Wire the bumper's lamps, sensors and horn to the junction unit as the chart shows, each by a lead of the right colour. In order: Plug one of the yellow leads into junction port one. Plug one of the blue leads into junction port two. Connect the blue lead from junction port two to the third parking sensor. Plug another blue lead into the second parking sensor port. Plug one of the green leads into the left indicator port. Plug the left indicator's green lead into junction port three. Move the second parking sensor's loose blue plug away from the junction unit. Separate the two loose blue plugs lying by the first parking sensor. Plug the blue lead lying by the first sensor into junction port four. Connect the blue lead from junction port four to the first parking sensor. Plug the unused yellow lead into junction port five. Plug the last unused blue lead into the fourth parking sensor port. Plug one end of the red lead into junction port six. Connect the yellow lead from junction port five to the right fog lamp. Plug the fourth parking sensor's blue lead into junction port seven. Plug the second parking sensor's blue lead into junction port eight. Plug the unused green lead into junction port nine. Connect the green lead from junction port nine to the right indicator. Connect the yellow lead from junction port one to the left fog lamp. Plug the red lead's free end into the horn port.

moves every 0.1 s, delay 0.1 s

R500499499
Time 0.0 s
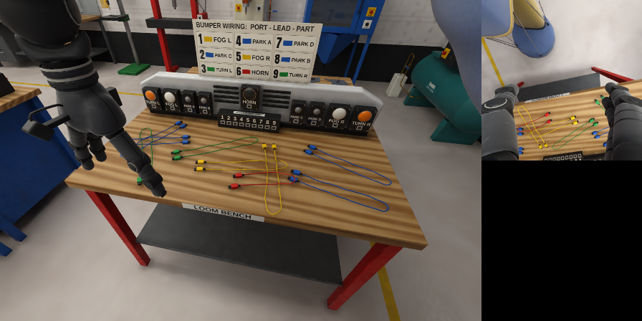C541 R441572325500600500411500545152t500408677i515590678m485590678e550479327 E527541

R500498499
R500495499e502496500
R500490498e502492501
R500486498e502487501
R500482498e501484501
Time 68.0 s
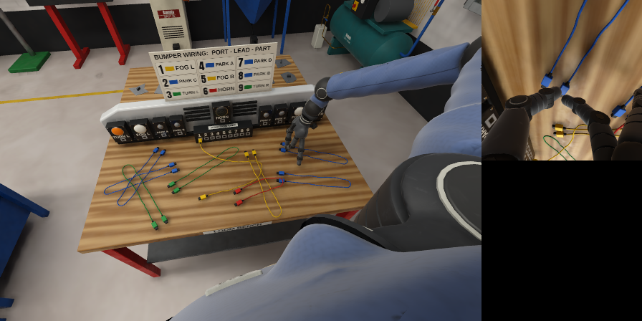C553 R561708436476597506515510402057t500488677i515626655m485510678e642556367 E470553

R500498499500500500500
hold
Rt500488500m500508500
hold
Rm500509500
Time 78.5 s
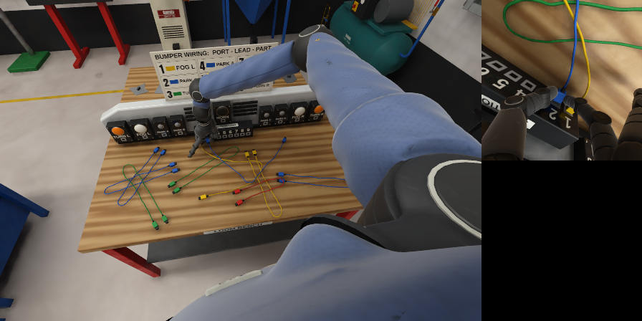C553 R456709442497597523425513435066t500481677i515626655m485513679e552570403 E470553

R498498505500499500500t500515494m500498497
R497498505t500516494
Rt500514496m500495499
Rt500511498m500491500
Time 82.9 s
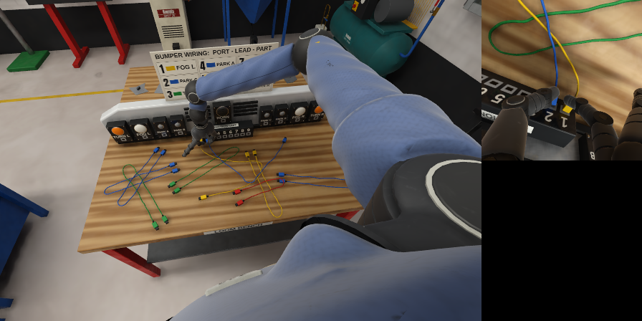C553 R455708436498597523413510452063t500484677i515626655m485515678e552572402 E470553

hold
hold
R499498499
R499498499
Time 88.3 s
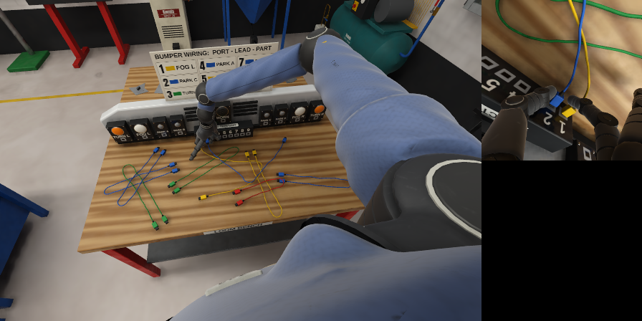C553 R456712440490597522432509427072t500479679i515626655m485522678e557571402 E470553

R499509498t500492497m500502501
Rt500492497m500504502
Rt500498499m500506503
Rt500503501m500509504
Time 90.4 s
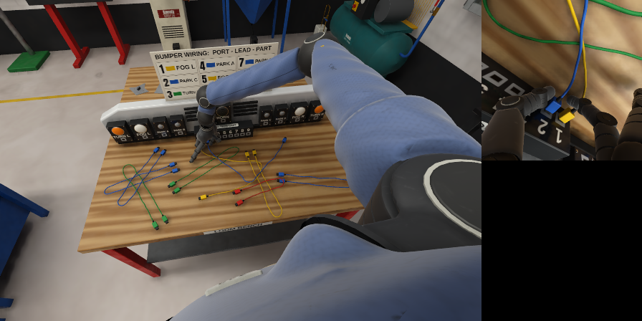C553 R455715440489597521433509426074t500476677i515626655m485520677e556574402 E470553

Rt500519496m500485496
Rt500521493
Rt500521491
Rt500510495
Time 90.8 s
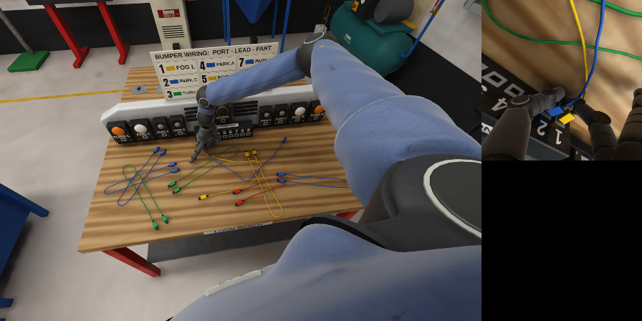C553 R455716440489597521433509426049t500496674i515626655m485508675e556574402 E470553

Rt500499499
Rt500495501
Rt500495501
hold
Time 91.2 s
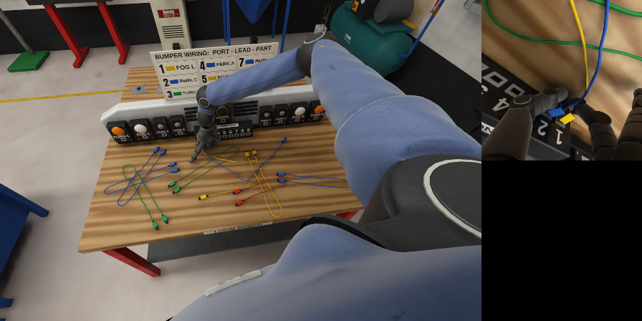C553 R455715440489597522433509427047t500497673i515626655m485509675e556574402 E470553

hold
Rt500499500
R501499496
R502498491
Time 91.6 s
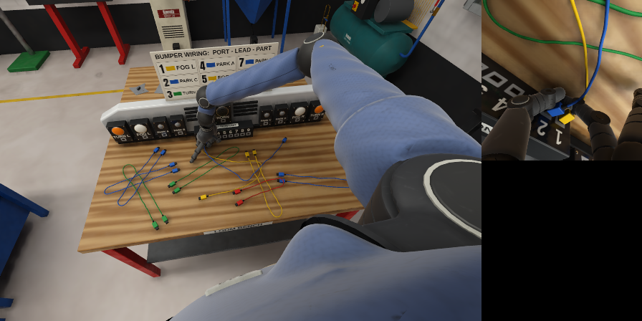C553 R455716440489597522433509427049t500495673i515626655m485507675e556574402 E470553

R503498486e502499500
R503498483
R503498482
R504499481
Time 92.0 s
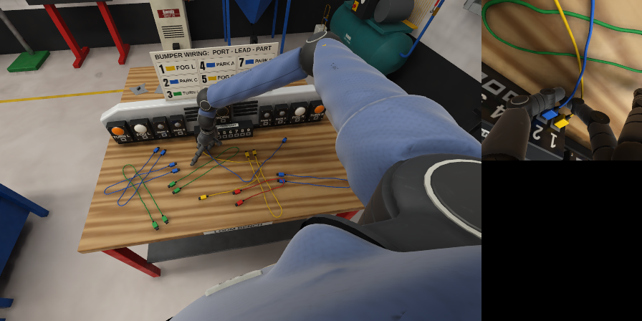C553 R457715434490597522433509427049t500494673i515626655m485506675e558573402 E470553

R504499482
R504499483
R503498487
hold
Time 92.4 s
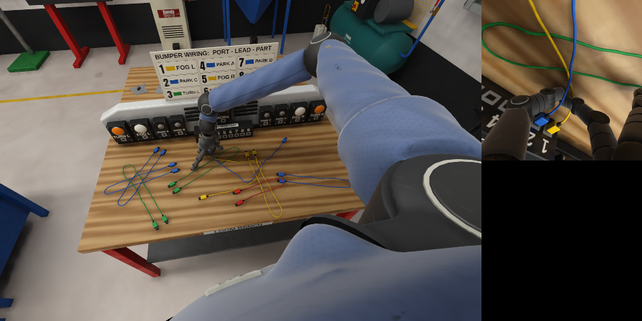C553 R459716427490597522433509427049t500494673i515626655m485506675e561574401 E470553

hold
hold
Rt500482503m500514503
hold
Rm500515503
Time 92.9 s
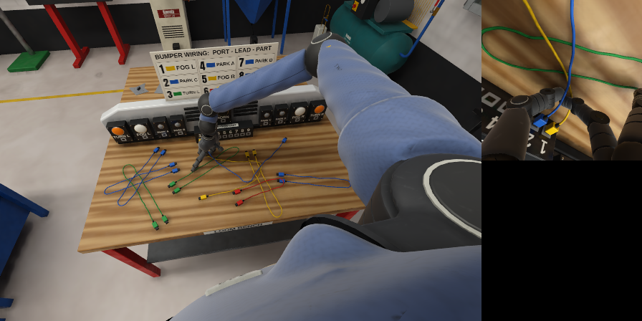C553 R459716427490597522433509427053t500491674i515626655m485507675e561574401 E470553

R500499498t500494501
hold
hold
Rt500501499
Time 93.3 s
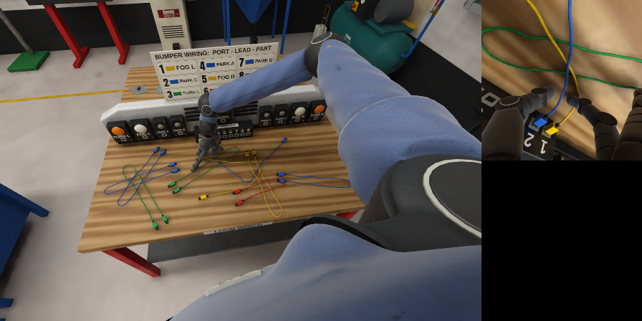C553 R459716427490597522433509427074t500476677i515626655m485521678e561574401 E470553

hold
Rt500502499
Rt500499500m500503501
Rt500499501m500505501
Rm500506502
R499496499m500507502
R499487498m500507502
R500476498m500503501e503487502
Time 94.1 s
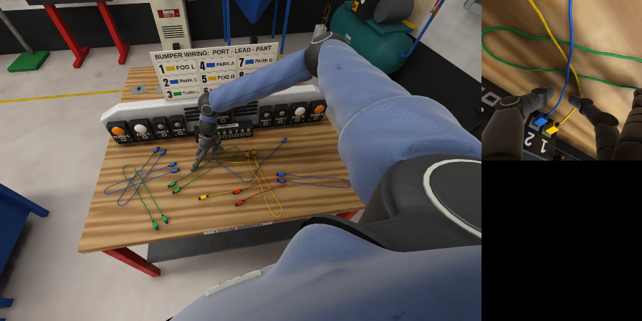C553 R459715427490597522433509427077t500476677i515626655m485525679e561574401 E470553

R500471498m500498499e505485502
R500474499m500496499e503486502
R500484499m500496499e501492501
Re500499500
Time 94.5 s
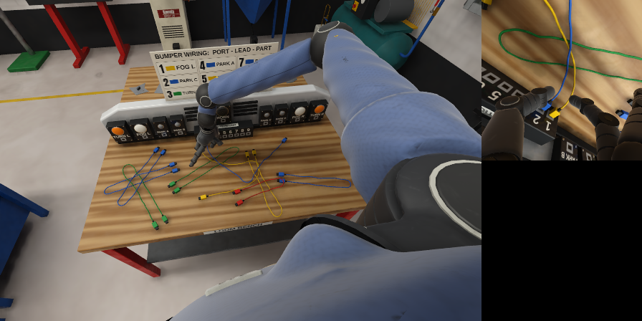C553 R459704427489597522433509427076t500476677i515626655m485525679e564567402 E470553

R499498499
hold
R499499501
R499502510501498499500
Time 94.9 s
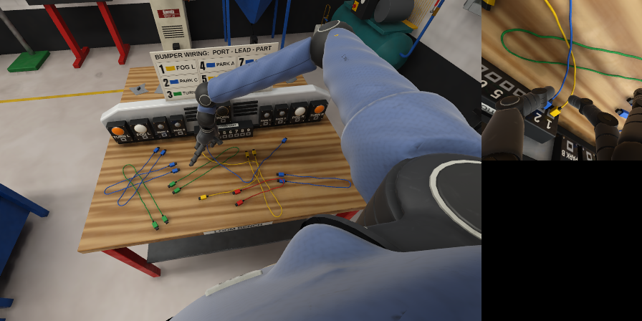C553 R459704427490597522433509427076t500476677i515626655m485523678e564567402 E470553

R499505519501495498500
R499506523501494498500
R499505521501495499500
R499503512
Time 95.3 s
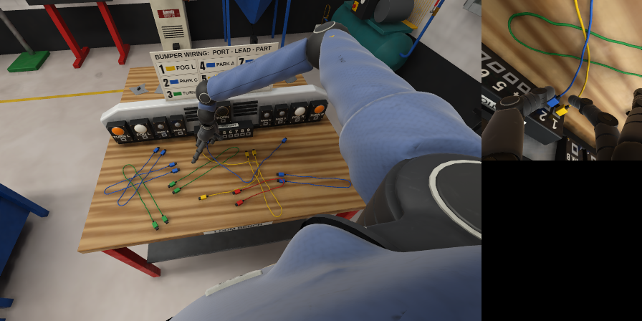C553 R459707435491597522438511422076t500476677i515626655m485523678e561568402 E470553

R500500503501499500500
hold
hold
R497494497500506500500
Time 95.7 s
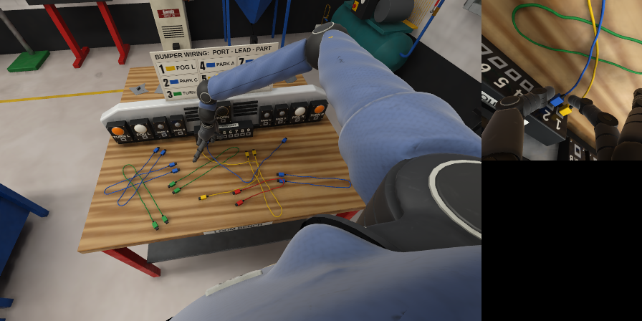C553 R459708437490597522439512421076t500476677i515626655m485523678e560568402 E470553

R495491496500512500500
R493489494500519501500e487501501
R492491492499525501500
R490497492500526501500
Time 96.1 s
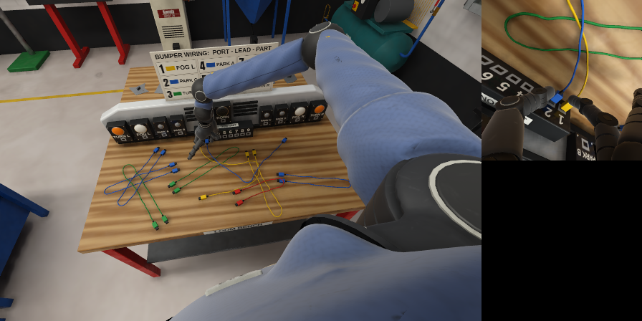C553 R457704436494597524424511436076t500476677i515626655m485523678e558568403 E470553

R491505492500525500500
R494509493500520500500
R495506496500514500500
R498503497500507500500
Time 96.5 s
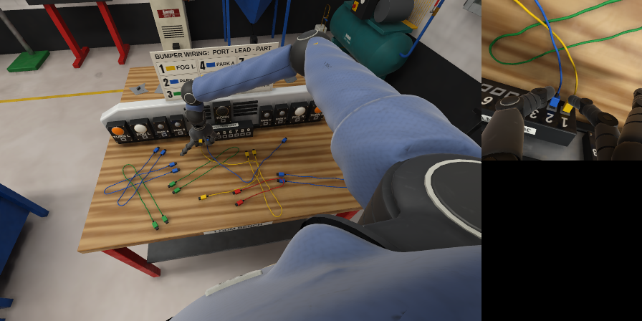C553 R454707433501597524407510464076t500476677i515626655m485523678e551573402 E470553

hold
hold
hold
R500498500500493500500
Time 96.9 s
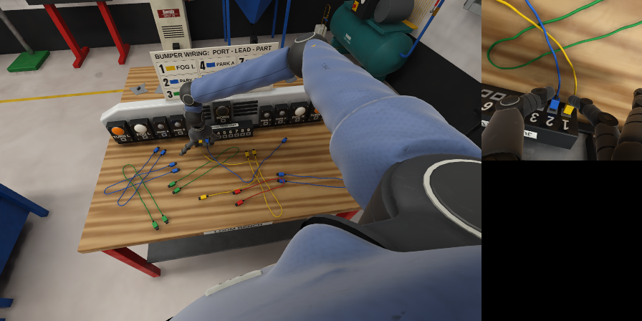C553 R453707433502597524406509468076t500476677i515626655m485523678e549574402 E470553

R501498503500484500500e509494501
R503498505501476500500
R504498506501473500500
R504498505500476501500
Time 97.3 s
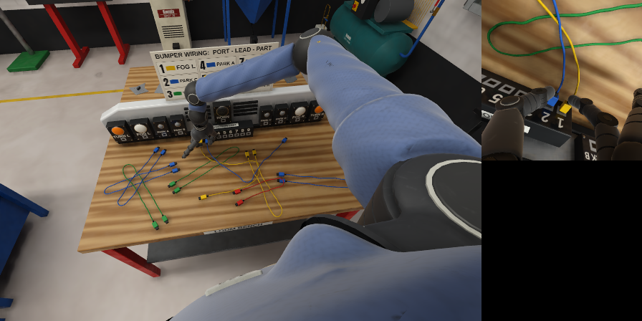C553 R454707435496597524417510445076t500476677i515626655m485523678e552571402 E470553

R503498503500482501500
R502499501500490500500
hold
hold
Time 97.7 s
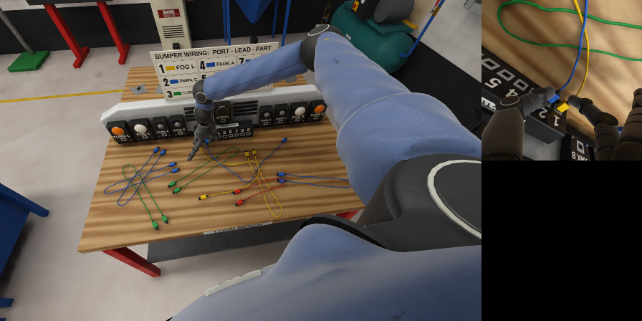C553 R455707437490597522432510428076t500476677i515626655m485523678e557569402 E470553

hold
Rt500496500m500503500
hold
hold
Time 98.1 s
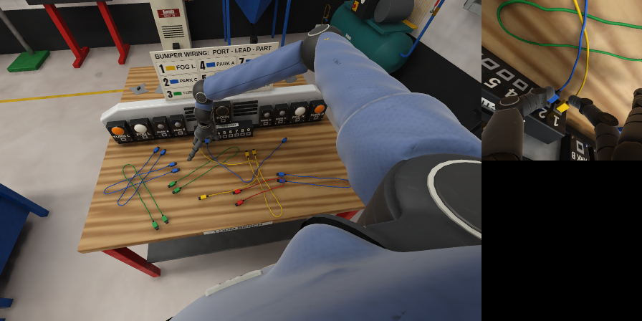C553 R455707437490597522431510428078t500474677i515626655m485524678e558569402 E470553

hold
hold
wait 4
R498498501500493500500e501498500
R497498504500487500500
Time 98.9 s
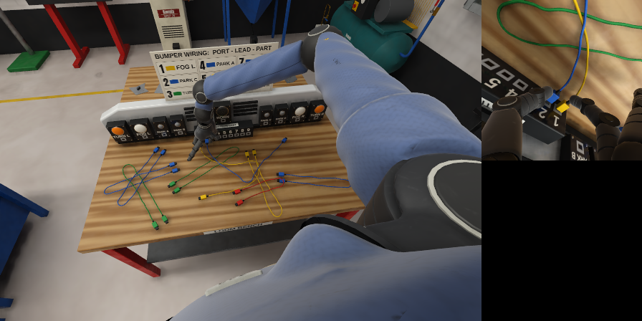C553 R455707436490597522432509427081t500472677i515626655m485526679e558569402 E470553

R497498505500485501500
R498499503500487501500
R499498502501492500500
hold
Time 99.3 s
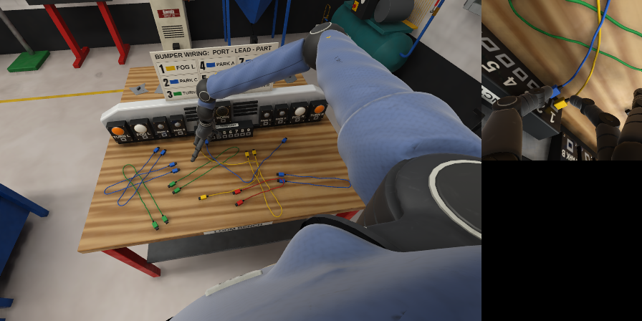C553 R454708439486597519448509415081t500472677i515626655m485526679e559568402 E470553

Rt500501499
Rt500502499
Rt500503498
Rt500499500
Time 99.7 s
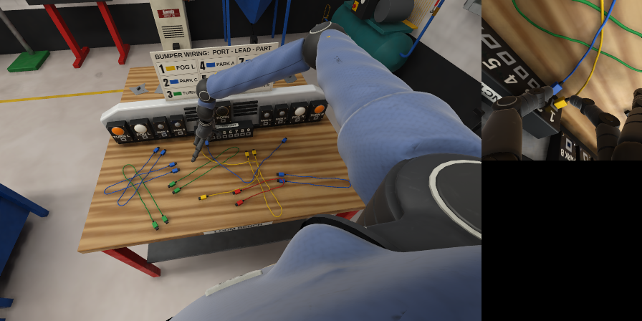C553 R454708439486597520449510415080t500473676i515626655m485526679e559568403 E470553

hold
R500497498500502500500
R501494497500507500500t500499501e499500500
R502491495500513500500e498500500
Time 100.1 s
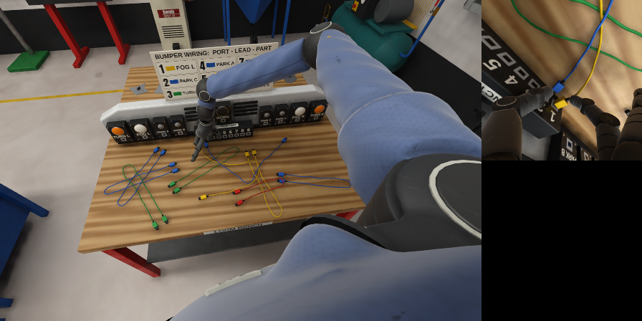C553 R454707439486597520447510416081t500472676i515626655m485526679e559568402 E470553

R502489493500520500500e496502500
R503491492500525500500e493504500
R504499492500527500500e488508500
R503506492500525500500e487513499
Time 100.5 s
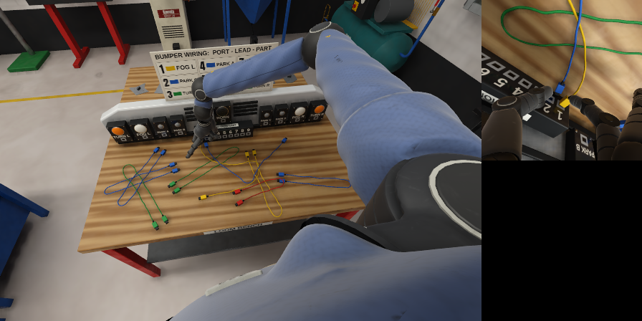C553 R455704437492597523423509436081t500472677i515626655m485526679e558568403 E470553

R502509494500519499500
R502506495500513499500
hold
R500499498
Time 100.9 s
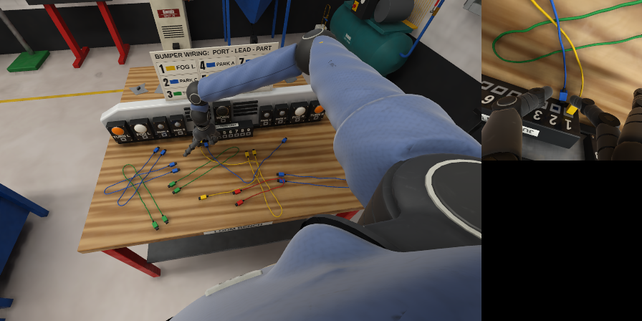C553 R457707435499597524410509458081t500472677i515626655m485526679e554572402 E470553

R500498499500500500500
hold
R499499499t500504500m500496500
hold
hold
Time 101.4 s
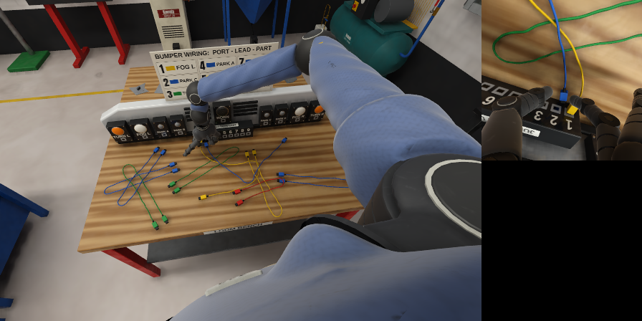C553 R457707435499597524410509458081t500473677i515626655m485526679e554572402 E470553

hold
hold
hold
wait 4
R498502499500494500500
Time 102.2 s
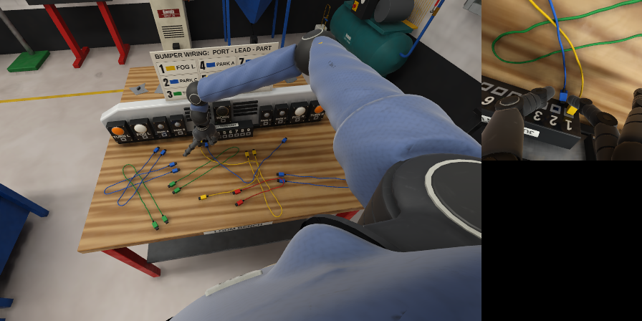C553 R457707435499597524410509458076t500476677i515626655m485522678e554572402 E470553

R496506501500488500500
R496510503500489500500
R497512503500493500500
R498513502
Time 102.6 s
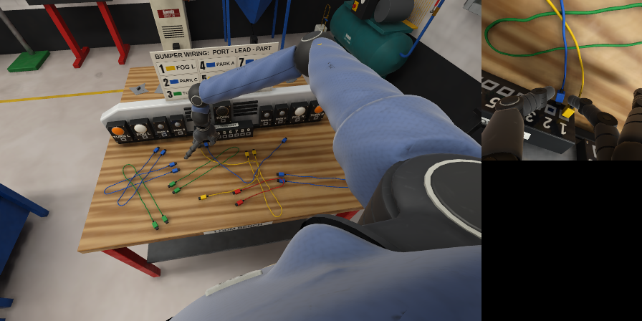C553 R455711436496597524416509446076t500476677i515626655m485522678e554573402 E470553

R498511502501499500500m500501500
R499507501
hold
hold
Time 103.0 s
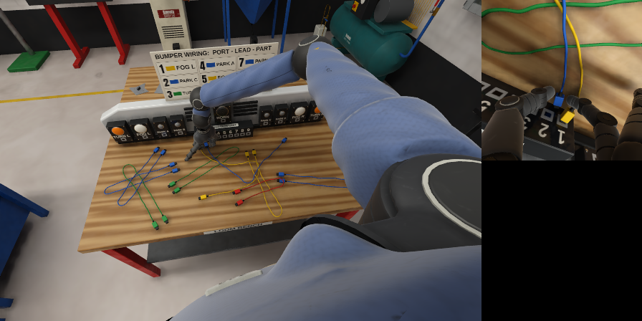C553 R455715437495597524417509445075t500476677i515626655m485520677e553576402 E470553

hold
R500500500
R500498499
hold
hold
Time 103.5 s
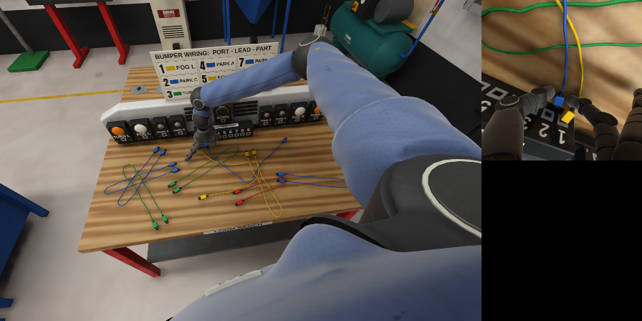C553 R455714437494597524417509445075t500476677i515626655m485521677e553576402 E470553

hold
R499501500
R500503500
R500503499m500502501
Rm500503501
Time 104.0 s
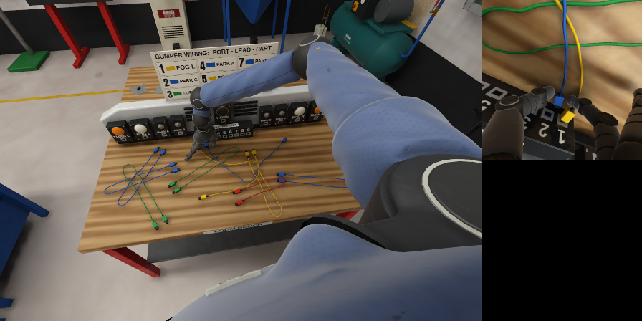C553 R454715437494597524417509445075t500476677i515626655m485521677e553576402 E470553

Rm500502501
hold
Rt500511500m500489500
Rt500518497m500486497
Rt500517497m500486497
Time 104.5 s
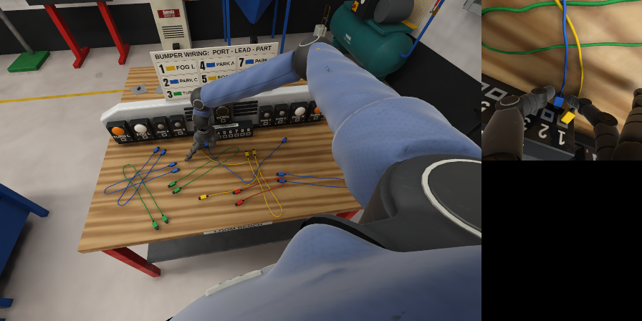C553 R454715437494597524417509445072t500478677i515626655m485519677e553576402 E470553

Rt500515495m500489496
Rt500518493m500484494
Rt500521490m500483493
Rt500519490m500482491
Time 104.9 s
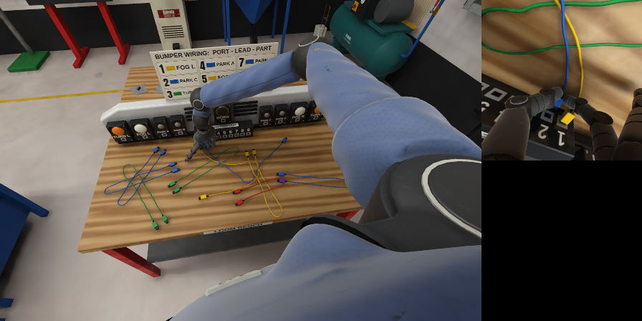C553 R455715437495597524417509445053t500493674i515626655m485512677e553576402 E470553

Rt500508495m500483491
Rt500502498
Rt500497500
Rt500494500
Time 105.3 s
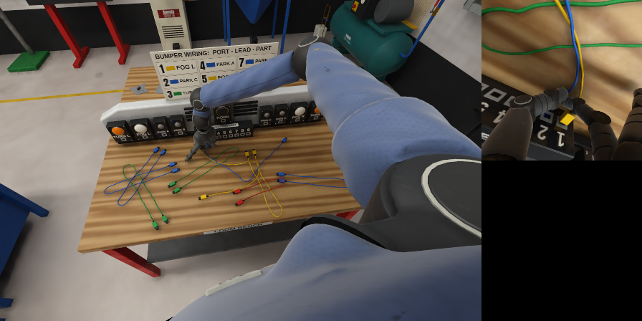C553 R455715437495597524417509445045t500499672i515626655m485507675e553576402 E470553

hold
hold
hold
R502498496
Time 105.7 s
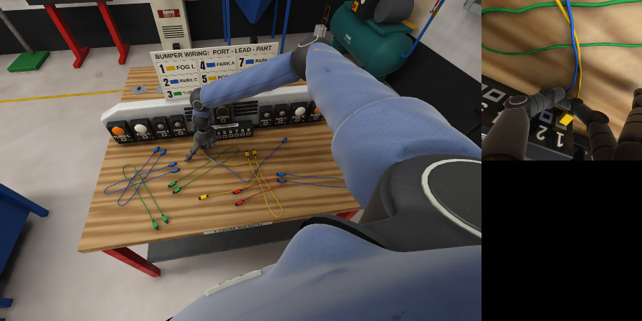C553 R454716437495597524417509445048t500494672i515626655m485503673e553576402 E470553

R504496491e503498500
R504497485e503498500
R504497482500500500500e504500500
R504498481e504501500
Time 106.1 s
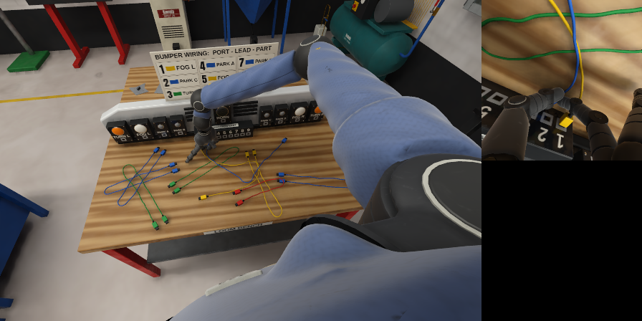C553 R456715433495597524417509445049t500493672i515626655m485502673e554576401 E470553

R504498482e506503499
R504498482e504503499
R504499484
R502499489
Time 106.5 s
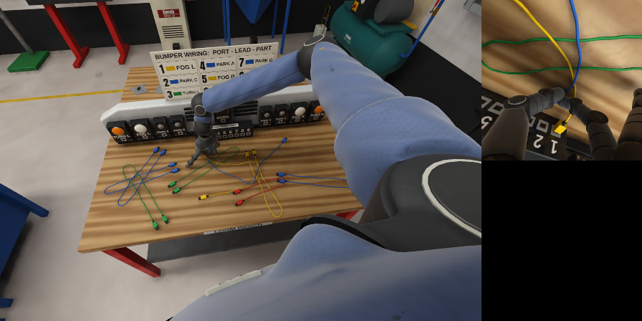C553 R458715426495597524417509445049t500493672i515626655m485502673e557575402 E470553

hold
hold
hold
Rt500480504m500515504
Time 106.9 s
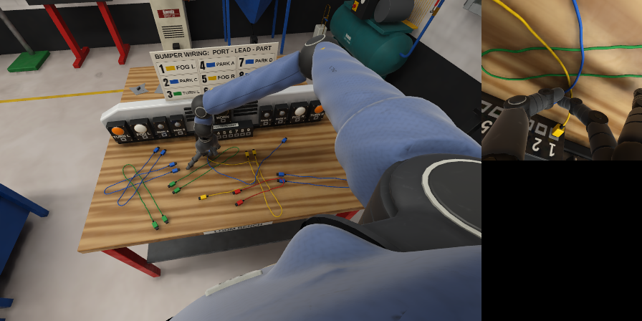C553 R458715424495597524417509445049t500493672i515626655m485502673e557575401 E470553

Rt500479505m500516505
Rt500479504m500517505
Rt500488502m500516503
Rt500499501m500508502
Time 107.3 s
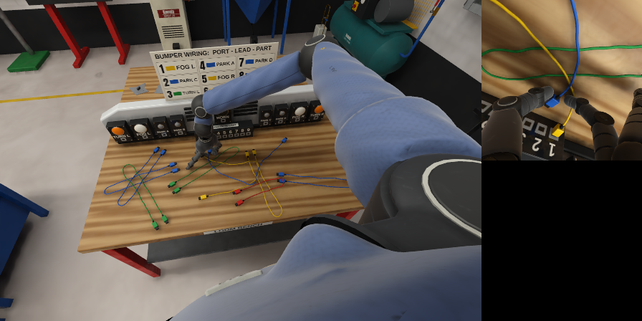C553 R458715424495597524417509445077t500471677i515626655m485517677e557575401 E470553

Rt500505500m500504501
Rm500501500
Rt500505500
Rt500502500
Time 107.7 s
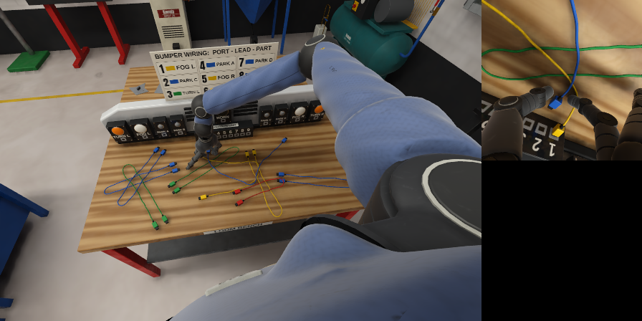C553 R458715424495597524417509445077t500474677i515626655m485522678e557575401 E470553

Rt500501500
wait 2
R500487499
R500475498
R499471499
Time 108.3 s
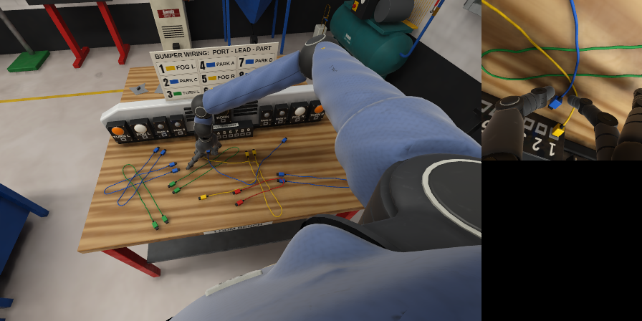C553 R458714424495597524417509445076t500476677i515626655m485522678e558575401 E470553

R500475498
R500485499
hold
R499499499
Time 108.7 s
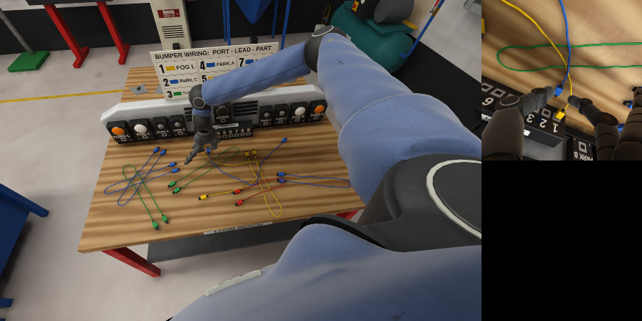C553 R458704424495597524417509445076t500476677i515626655m485522678e560570402 E470553

hold
R500499500
R500501505500499500500
R500505511500497500500e497501500
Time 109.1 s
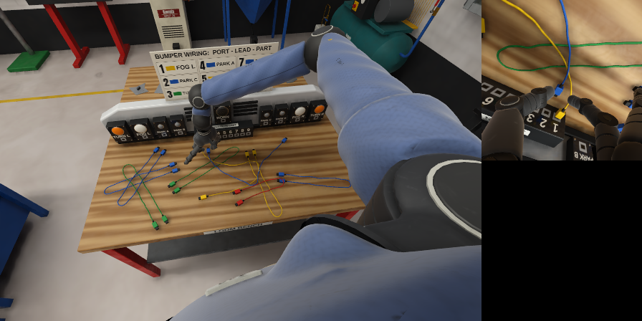C553 R458704424495597524417509445076t500476677i515626655m485522678e560570402 E470553

R500506513500497500500
R499505511500497500500
R500503506
R500500501
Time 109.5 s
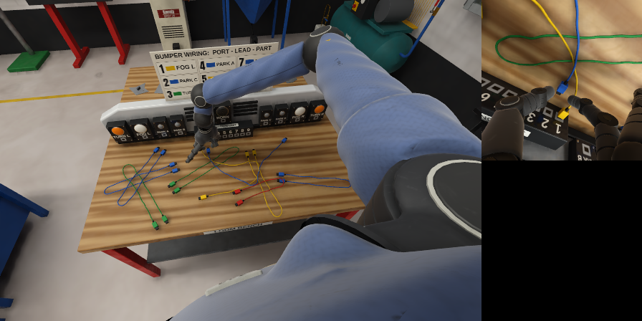C553 R458707429494597523419509441076t500476677i515626655m485522678e559570402 E470553

hold
hold
R498507496501501500500
R497516495501502500500
